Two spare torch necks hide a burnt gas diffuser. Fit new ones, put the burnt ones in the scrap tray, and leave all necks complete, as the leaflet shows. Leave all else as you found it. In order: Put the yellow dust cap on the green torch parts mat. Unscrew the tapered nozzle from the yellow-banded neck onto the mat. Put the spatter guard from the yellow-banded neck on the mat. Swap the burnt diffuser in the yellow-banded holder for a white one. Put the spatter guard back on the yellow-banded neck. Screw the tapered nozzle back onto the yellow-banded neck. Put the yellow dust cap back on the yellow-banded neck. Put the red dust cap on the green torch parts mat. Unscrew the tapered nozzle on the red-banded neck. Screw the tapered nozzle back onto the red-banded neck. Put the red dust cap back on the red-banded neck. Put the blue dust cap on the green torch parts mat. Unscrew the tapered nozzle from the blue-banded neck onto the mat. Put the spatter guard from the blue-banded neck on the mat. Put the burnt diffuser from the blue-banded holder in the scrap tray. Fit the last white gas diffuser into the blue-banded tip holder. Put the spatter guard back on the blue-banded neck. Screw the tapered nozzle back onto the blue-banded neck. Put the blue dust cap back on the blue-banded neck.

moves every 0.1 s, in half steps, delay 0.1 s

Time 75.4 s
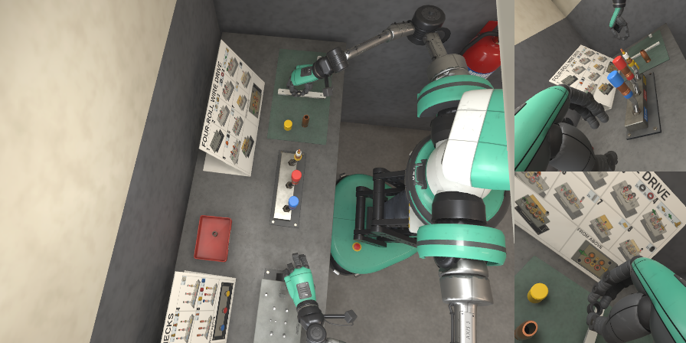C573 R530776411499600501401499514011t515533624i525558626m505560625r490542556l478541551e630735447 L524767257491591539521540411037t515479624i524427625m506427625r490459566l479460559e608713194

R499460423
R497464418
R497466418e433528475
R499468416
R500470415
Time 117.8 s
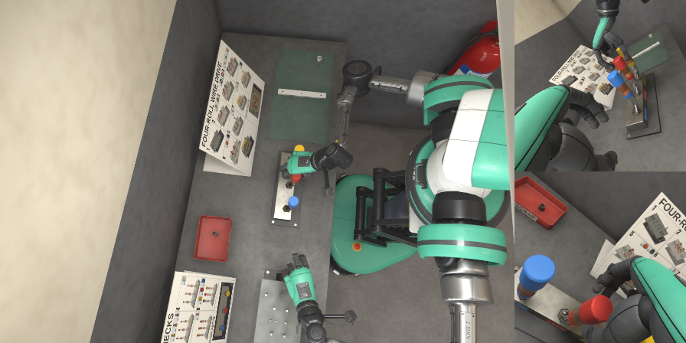C573 R524773331499600500401499514040t515519624i524574625m506574625r490540566l478539559e575748407 L524767257491591539521541411037t515479624i524427625m506427625r490459566l479460559e608713194

Rt500504500i500495500m500495500
Rt500504500i500495500m500495500
Rt500504500i500495500m500495500
Rt500504500i500495500m500495500
Rt499500500i500495500m500500499
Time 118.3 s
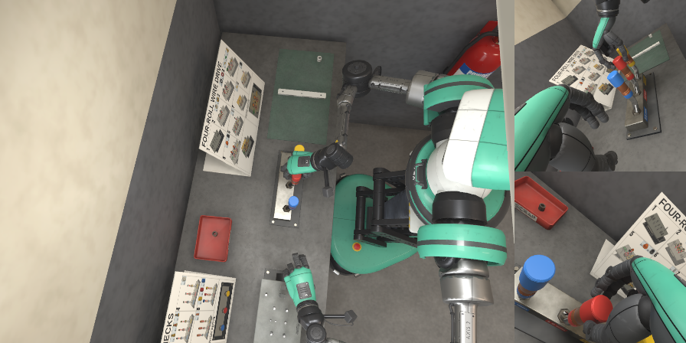C573 R524773331499600500401499514029t515523625i524567625m506567626r490540566l478539559e575748407 L524767257491591539521541411037t515479624i524427625m506427625r490459566l479460559e608713194

Rt500506499i500498500m500497499
Rt501518496i499494498m500492497r500500498l500500498
Rt503527492i498490496m500488495r500500497l501500497
Rt502521494i498492497m500490496
Rt502521494i498490497m500488496r500500497l501501497
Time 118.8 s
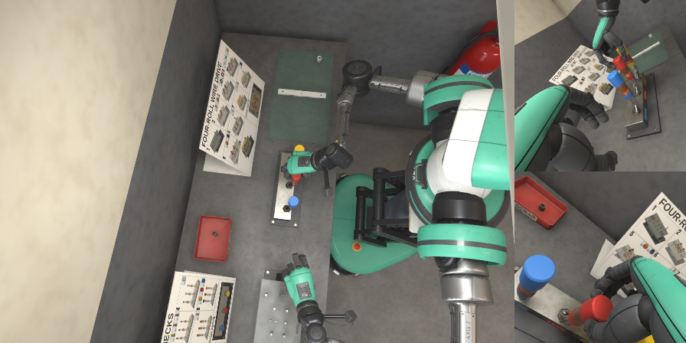C573 R524773331499600500401499514025t515526624i524565625m506567625r490540563l479539557e575748407 L524767257491591539521541411037t515479624i524427625m506427625r490459566l479460559e608713194

R500498500r500500497
R500496500l500500498
Rr500500497l500500498
hold
Rt502522493i499489497r500501497l500501498
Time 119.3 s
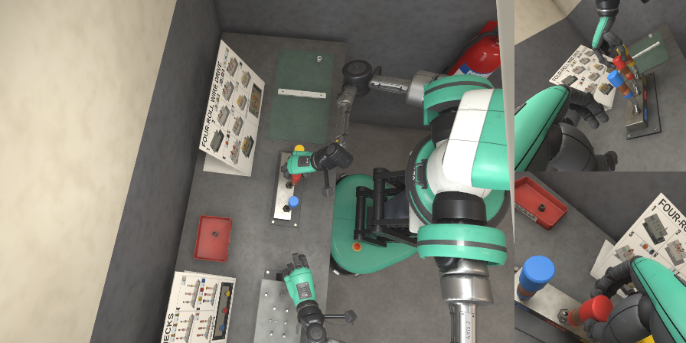C573 R524773331499600500401499514025t515525624i523565625m507566626r490540560l479540554e575748407 L524767257491591539521541411037t515479624i524427625m506427625r490459566l479460559e608713194

Rm499487495l500501498
Rt502523493
R500494500r499501498l500501499
R500488500e496488500
R502482501
R502476501r500502499
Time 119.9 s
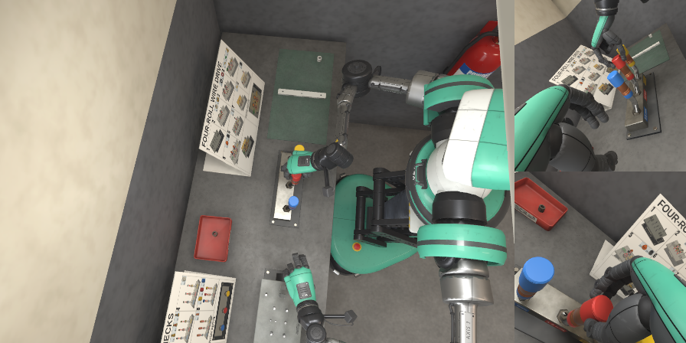C573 R524771331499600500401499514025t515526624i524564625m506566626r490542556l478542551e574746407 L524767257491591539521541411037t515479624i524427625m506427625r490459566l479460559e608713194

R502468501
R500462500t502520494i498491497m500488495
R499458502
R499456508501500498500
R498460523
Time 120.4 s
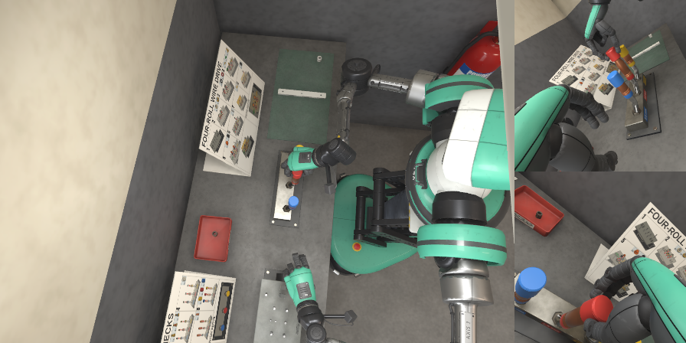C573 R524763331499600500401499514025t516525624i524564625m506566625r490543556l478542551e573743406 L524767257491591539521541411037t515479624i524427625m506427625r490459566l479460559e608713194

R497472542
R498484557
R498494568
R497500576e539498560
R494504583
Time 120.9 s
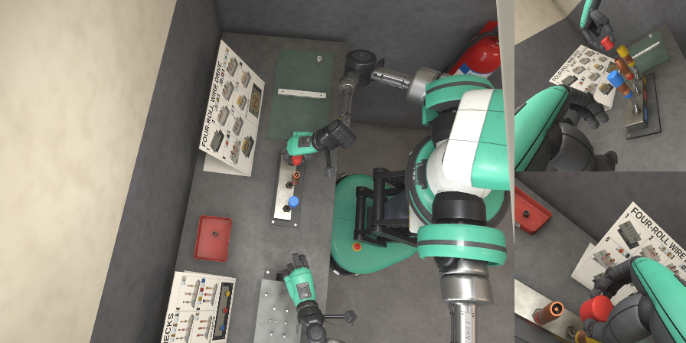C573 R524757343499600500401499514025t516525624i524564625m506566625r490543556l478542551e577741413 L524767257491591539521541411037t515479624i524427625m506427625r490459566l479460559e608713194

R495502588
R496500590
R495502592t501521494m500489496
R495506592
R493512592t501522493i498490497m499488496
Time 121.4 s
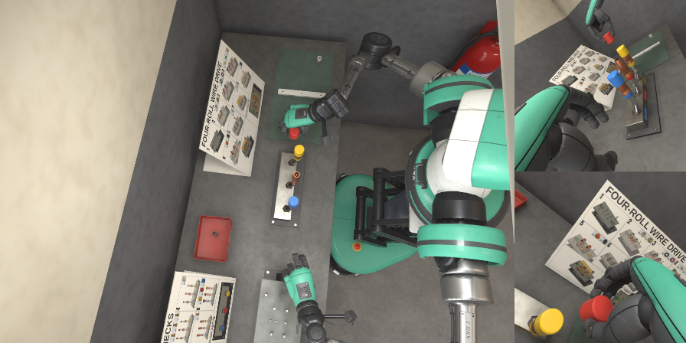C573 R522758366499600500401499514025t516525624i524564625m506566625r490543556l478542551e590741429 L524767257491591540521541411037t515479624i524427625m506427625r490459566l479460559e608713194

R494520590t501525492i498489497m499487495e564490546
R495536581t502528490i498488496m499485494
R495554569t502525492m500486495
R497566554t501521493i498490497m500488495
R500578540t501524493i498489497m500486495
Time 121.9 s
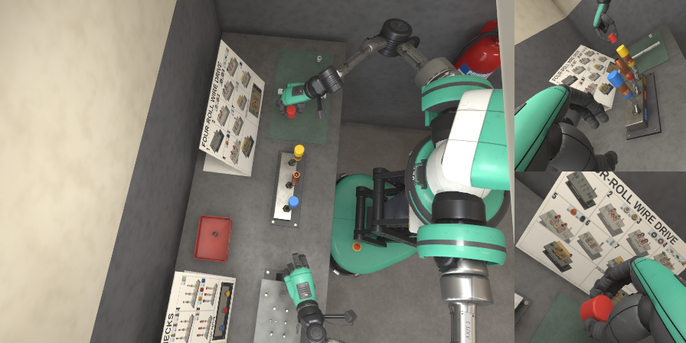C573 R521767389499600500401499514024t516526624i524564625m505566626r490543556l478542551e609741441 L524767257491591539521541411037t515479624i524427625m506427625r490459566l479460559e608713194

R501582526500500500500t502527491i498488496m500485494
R497580518t501520495i498491498m500489496
R495578513t501520494
R496574509
R500568504i499491497
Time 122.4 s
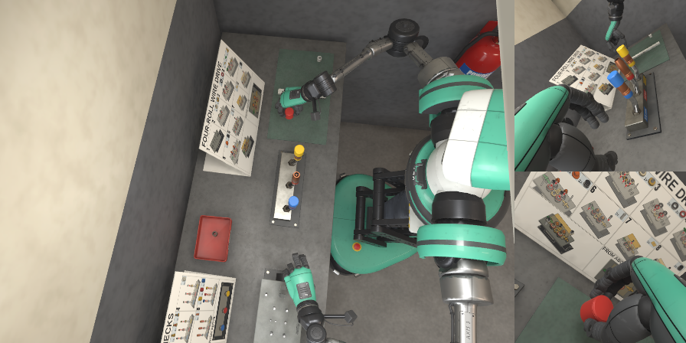C573 R520787395500600500401500514025t516526624i524564625m505566626r490543556l478542551e614744442 L524767257491591539521541411037t515479624i524427625m506427625r490459566l479460559e608713194

R501564503
R501558503
R500552500
R500546500e500508496
R500538500
